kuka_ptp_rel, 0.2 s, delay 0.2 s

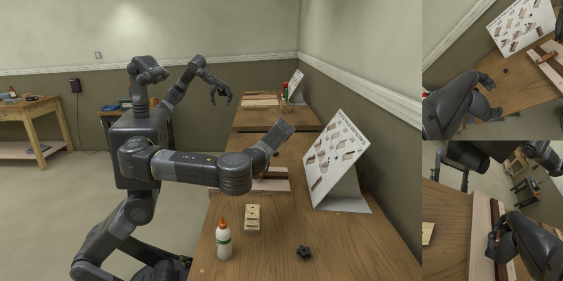R joints 93 27 -83 80 123 -87 -87, 460 -52 952, 8 8 -99, -76 65 -1, 8, tips 18 30 107, 18 62 107, 6 44 64, -10 42 58, -22 41 52. L joints 133 77 -80 124 99 -98 44, 349 312 1162, 0 0 -100, -100 7 0, 49, tips 15 -15 125, 23 -79 125, 6 -79 125, -10 -40 66, -21 -39 60. Torso joints 248. Base. Camera 273 -976 1466, 1 93 -37, 100 -4 -7

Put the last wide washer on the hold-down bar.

R: PTP_REL {A1 -0.73, A2 -2.47, A3 -0.36, A4 -3.00, A5 -0.49, A6 0.26, A7 0.86}
R: GRIP(0.0)
L: PTP_REL {A1 -0.04, A2 -0.12, A3 -0.05, A4 0.14, A5 -0.05, A6 0.05, A7 0.21}
L: GRIP(49.1)
